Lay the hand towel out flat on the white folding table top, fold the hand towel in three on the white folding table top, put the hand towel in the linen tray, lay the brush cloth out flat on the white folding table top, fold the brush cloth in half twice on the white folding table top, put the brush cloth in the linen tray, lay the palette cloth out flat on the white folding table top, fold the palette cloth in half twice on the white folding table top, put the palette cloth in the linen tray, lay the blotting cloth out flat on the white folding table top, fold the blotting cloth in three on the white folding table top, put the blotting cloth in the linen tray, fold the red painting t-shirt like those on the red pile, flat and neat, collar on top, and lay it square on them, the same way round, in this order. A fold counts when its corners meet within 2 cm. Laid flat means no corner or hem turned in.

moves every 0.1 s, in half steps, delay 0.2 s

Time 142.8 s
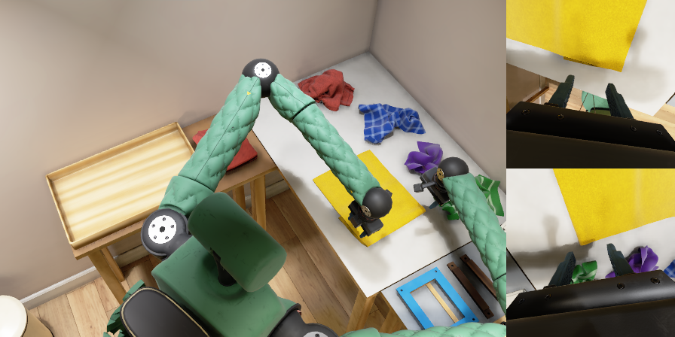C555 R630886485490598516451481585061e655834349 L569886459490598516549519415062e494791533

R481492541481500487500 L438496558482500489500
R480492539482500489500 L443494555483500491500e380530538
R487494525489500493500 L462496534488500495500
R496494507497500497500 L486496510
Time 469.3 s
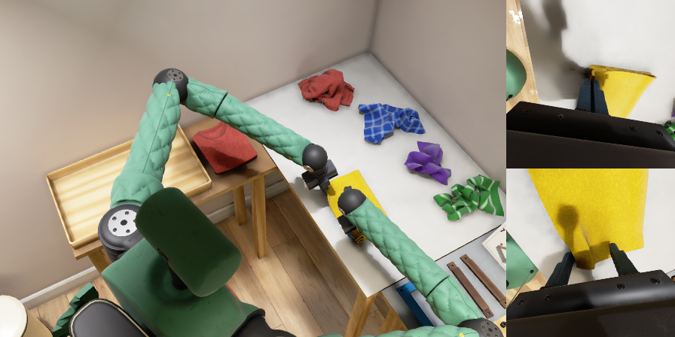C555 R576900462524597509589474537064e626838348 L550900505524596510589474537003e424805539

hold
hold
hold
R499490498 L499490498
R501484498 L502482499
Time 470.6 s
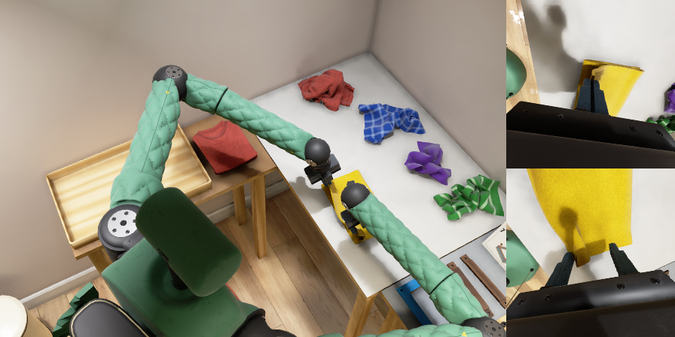C555 R578893463524597509589474537064e627835348 L552893506524596510589474537003e425801539

R501490498 L504486499
hold
L499496498
hold
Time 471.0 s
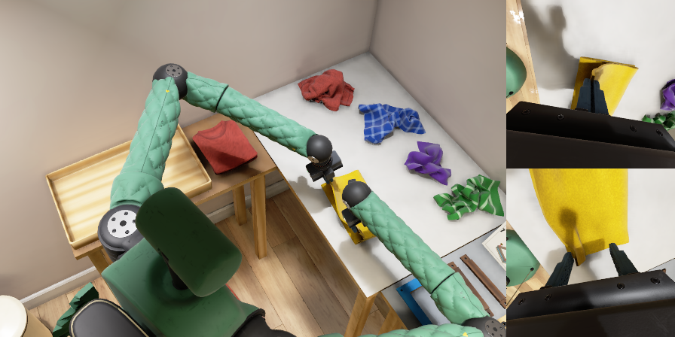C555 R579891463524597509589475537064e628834348 L553890506524596510589474537003e425800539

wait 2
R498498499500500500495
R495500497500500500489
R493500496
R493500496500500500495
R493500496
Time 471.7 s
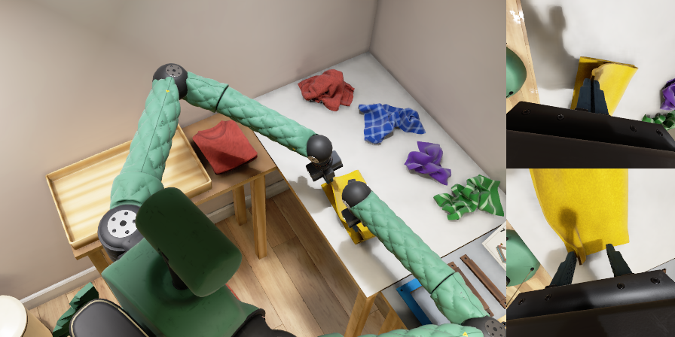C555 R578891463524597509589475537053e628834348 L553889506524596510589474537003e425800539

R493500496500500500495
R493500496
R493500496502500499494
R493500496
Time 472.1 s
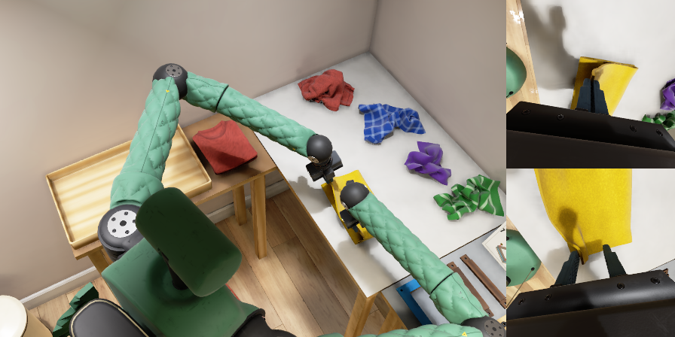C555 R577891462524597509589475537043e628835348 L553889506524596510589474537003e425800539

R493500496500500500495
R493498498
R493498498500500500495
R495500497
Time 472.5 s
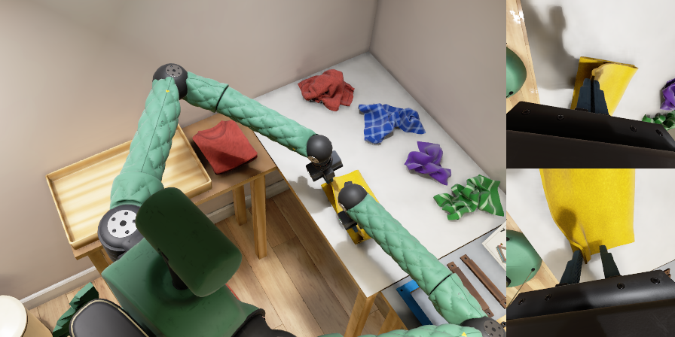C555 R575892462524597510589474537032e627835348 L553889506524596510589474537003e425800539

R495500497500500500494
R494498495
R493498496500500500495e500498506
R493500496
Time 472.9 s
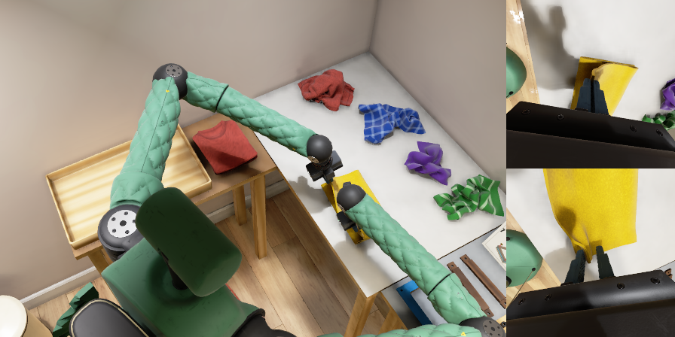C555 R575893462524597509589474537021e627836349 L553889506524596510589474537003e425800539

R493498496500500500495
R493500496
R494500495500500500497
R493500496
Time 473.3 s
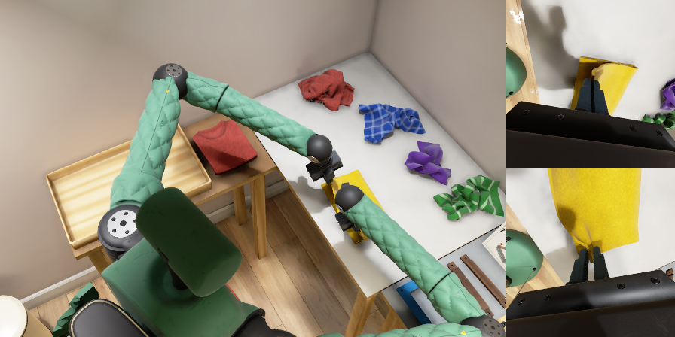C555 R573893461524597509589474537011e627835349 L553889506524596510589474537003e425800539

R493500496500500500495
R493500498
R495500497
hold
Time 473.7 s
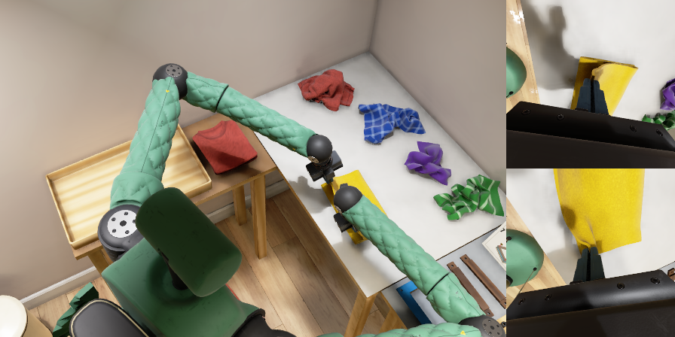C555 R572893460524597509589474537003e627836349 L553889506524596510589474537003e425800539

hold
hold
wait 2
R508478500 L505488503
R518458503502500501500 L512476507
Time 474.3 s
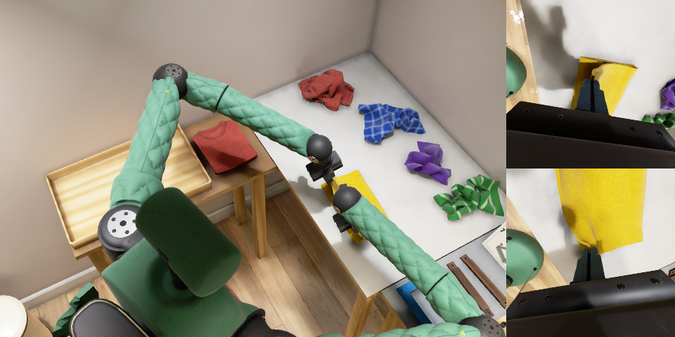C555 R572894460524597509589474537003e627836350 L553889506524596510589474537003e425800539

R523448506 L519466509501500502500
R523450508499500504500e502488501 L523462508499500504500e534482496
R526454509497500505500e506476505 L526460509498500507500
R530456510498500507500 L528458510498500507500
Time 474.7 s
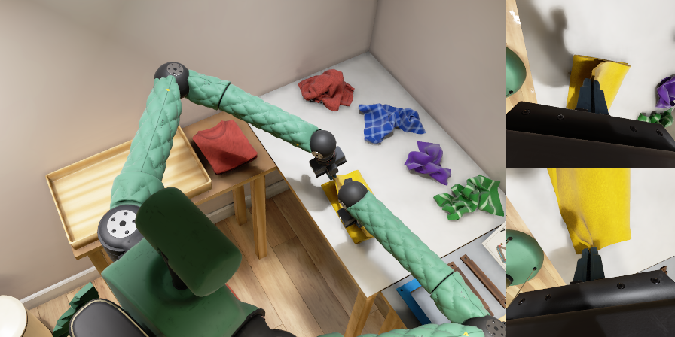C555 R575886462523597510589475537003e628833348 L556885508524597510589474537003e427798539

R533458511496500507500 L528458510496500507500
R534460511497500509500 L529458512497500509500
R535460512497500509500 L532462515497500511500
R538464514495500510500 L536466514497500511500
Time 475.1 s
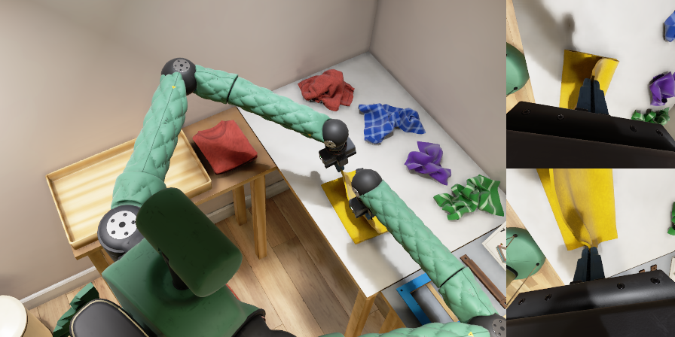C555 R582877464518598508591481538003e630828348 L562876510518598507591480538003e433793538

R540470515495500510500 L538470514497500509500
R540474515497500511500 L542472515497500509500
R540478515497500511500 L544474516495500510500
R541478517497500509500 L544478516495500510500
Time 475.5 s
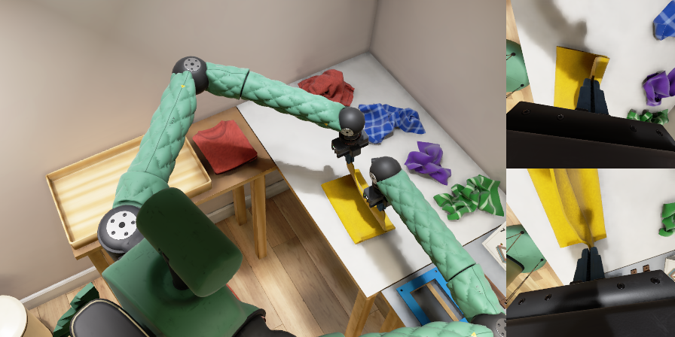C555 R591871467510599504592489538003e630824347 L570870514510599505592489538003e442790536

R543482518495500510500 L544484516497500511500e570502477
R543488518495500510500e496496520 L543490518497500511500
R543494518495500512500 L545494518497500511500
R543498516495500512500 L543500518495500512500
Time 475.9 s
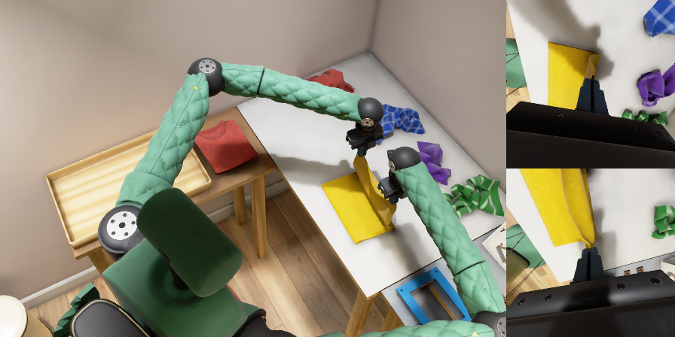C555 R600867471502600501592498538003e631823348 L581867517502600501592497538003e453789533

R540506515495500512500 L541506517495500512500
R541504517495502512500 L539504520495500512500
R524502510496502507500 L522504512497500509500
R505498503499500502500 L505500503
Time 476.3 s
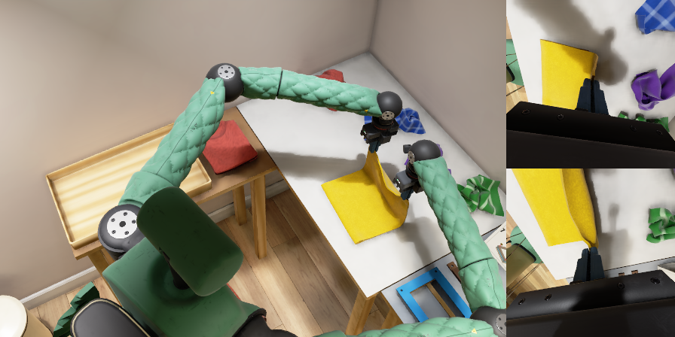C555 R610868475493600498592508538003e630822350 L591867521493600497592507538003e467789527

hold
hold
hold
hold
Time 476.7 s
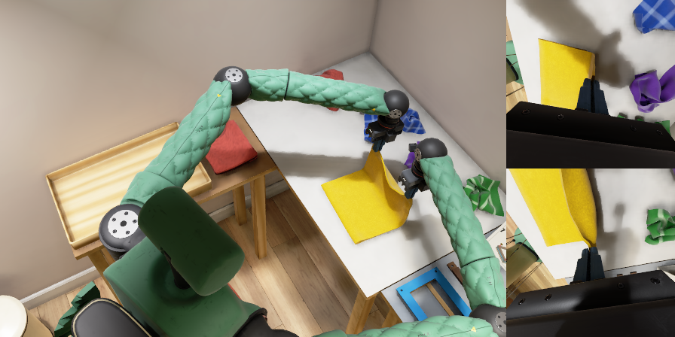C555 R612868476490599497592510538003e630823351 L593868522490599496592510538003e472790525

R499500502 L499500502
hold
hold
L494496500
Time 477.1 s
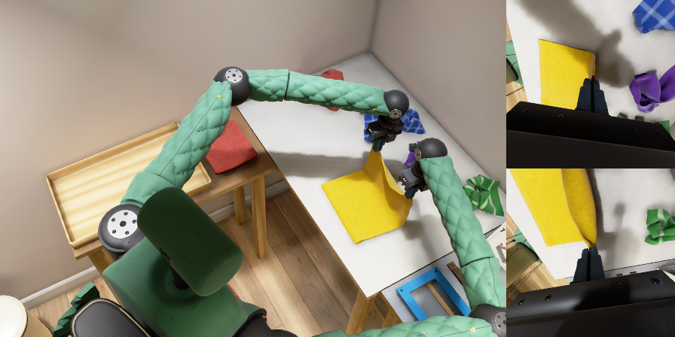C555 R612869476490599497592510538003e630823351 L593868523490599496592510538003e472791525

hold
hold
hold
R481492493502500493500 L483494493504500493500
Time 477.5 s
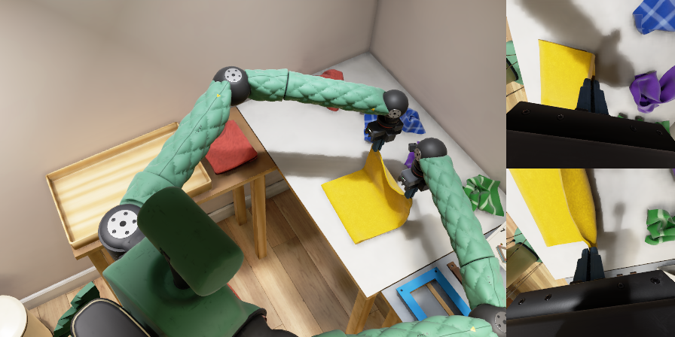C555 R612869476490599497592510538003e630823352 L592868523490599496592510538003e472791525

R465490488506500486500 L467490487506500484500
R454490485509500481500 L454490485508500479500
R453496483508500479500 L453494483508500479500
R456504484510500476500e500500500 L456502480508500479500
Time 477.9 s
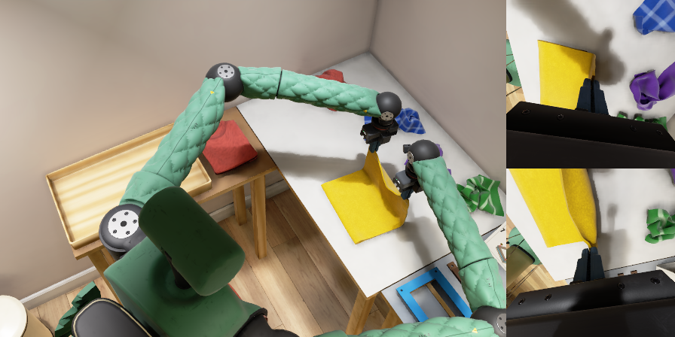C555 R608868475497600499592503538003e630823350 L588868521498600499592502538003e466789528

R462508486510500478500 L461508480508500479500
R462512486510500478500 L459516483510500476500
R461514487510500476500 L458518485510500476500
R461518487508500479500 L460520485508500479500
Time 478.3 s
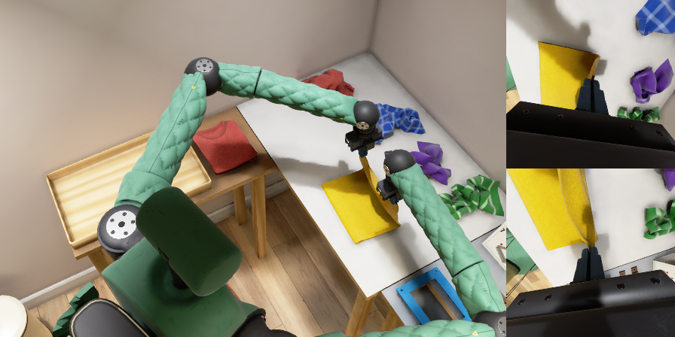C555 R599869471514599507591485538003e631822347 L579869517514599507591485538003e451789533

R462520486507500481500 L464522486506500479500
R466526485507500481500 L467526487507500481500
R468532485507500481500 L467528489507500481500
R469532486507500483500e497516509 L469528486507500483500e466524506
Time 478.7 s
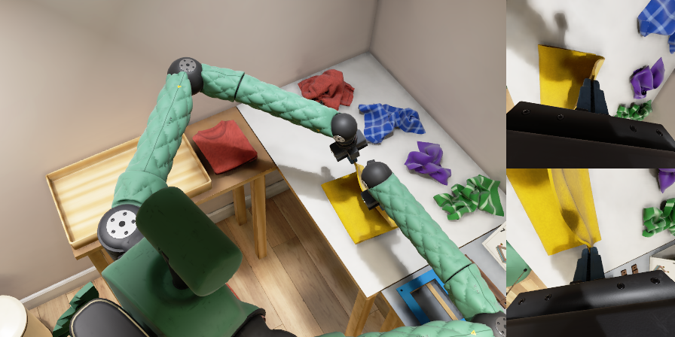C555 R591874468528595512588469536003e630824347 L572874514529595512588469536003e438792537

R469528486507500483500 L469530486507500483500
R467530487507500483500 L469530486507500483500
R467532489506500484500 L467532487506500484500
R469534488506500484500 L469534486507500483500
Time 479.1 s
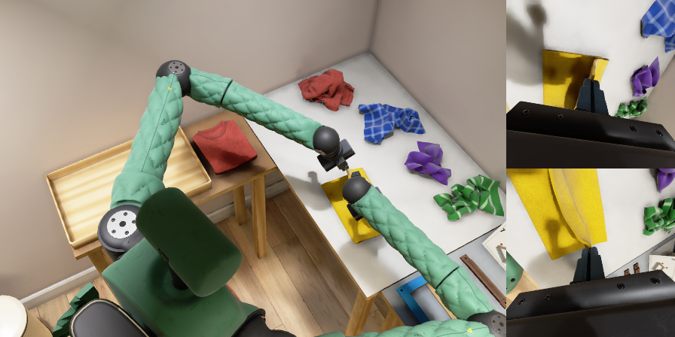C555 R585881466540590517583456534003e630827349 L565881512540590517583456534003e428796539

R473534485507500483500 L474534489507500483500
R473536487507500483500 L473536487507500483500
R476534489506500484500 L473534487506500484500
R485522492503500491500 L483522493503500489500e485528498
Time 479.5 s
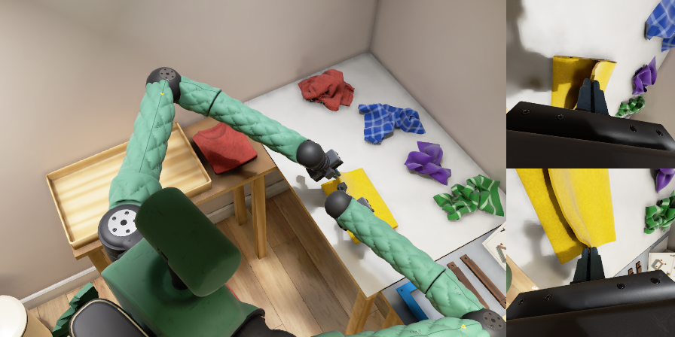C555 R579888463550584522577445532003e628832352 L559888510551583521577445532003e419804540

hold
R499498498502500499500
hold
L499496496
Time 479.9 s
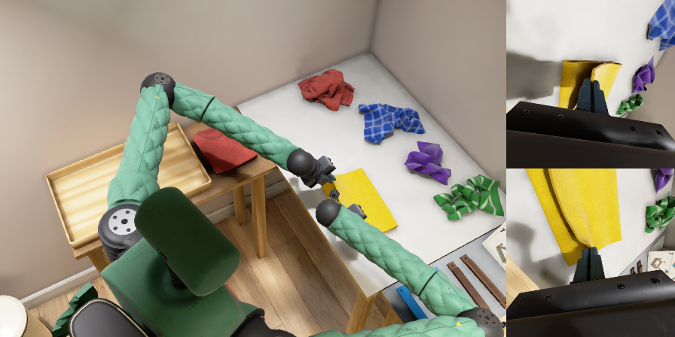C555 R576892463555580523574440531003e626835354 L556893509556580523573439531003e414809540

R499496498
hold
L499496498
R501496496 L501494496
hold
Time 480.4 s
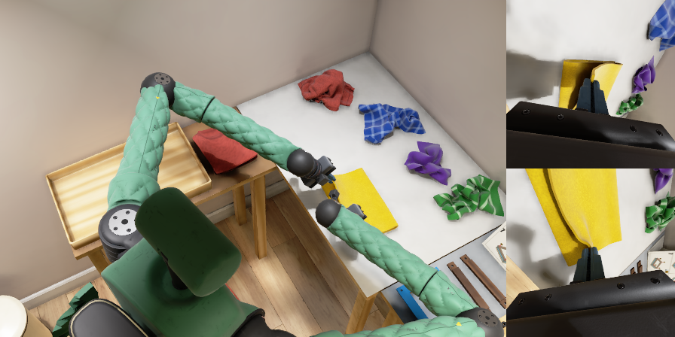C555 R576892463555580524574440530003e626835354 L556892509556580523574440531003e414809540

L499496496502500499500
L499498498
hold
hold
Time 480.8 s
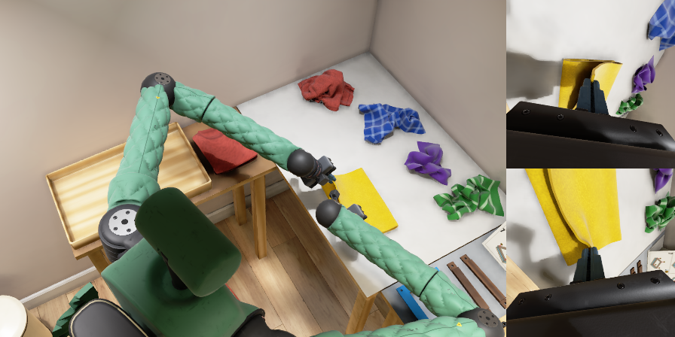C555 R576892462555580524574440530003e626835353 L556892508556580523574439531003e414809540

R496500493501500496500 L494498495501500496500
R491502490504500493500 L488500495502500493500
R488504489503500491500 L486504496504500493500
R491504492502500493500 L488504495504500493500
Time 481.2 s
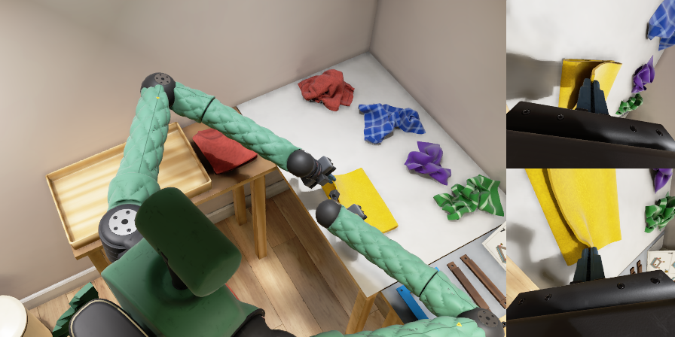C555 R576892462556579524573439530003e626835354 L556892508557579523573439530003e413810540

R492508494503500495500 L490508495
R492512494501500496500 L490512495503500495500
R491512492501500496500e497506509 L492512494
R494510493 L494510495501500496500
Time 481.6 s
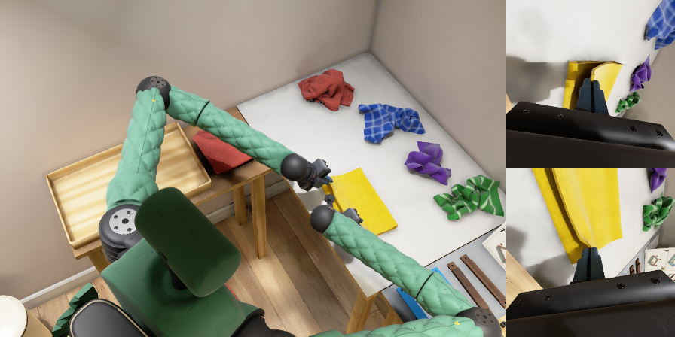C555 R574894461560576526570435529003e626837354 L554894508560576525570435529003e410813539

R496506495501500498500 L496504495501500498500
hold
hold
hold
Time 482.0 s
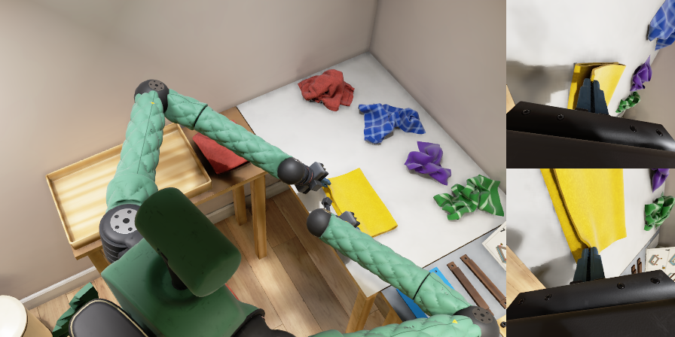C555 R573897460561575526569433529003e625838356 L552897507562574526568433528003e408816539

R497502497 L499502498
R493508496 L499508498
R490512495 L497512497
R491512497 L497510497
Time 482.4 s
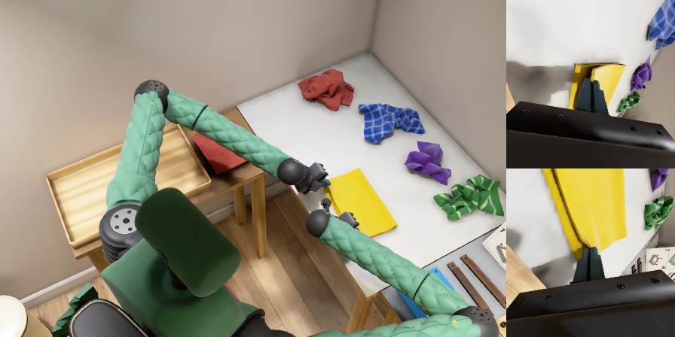C555 R572897460562574526569433529003e625838356 L552897507562574526568433528003e408816539

R493512496 L494510495
R494510495 L496510495
R497506497 L497506497e510502499
hold
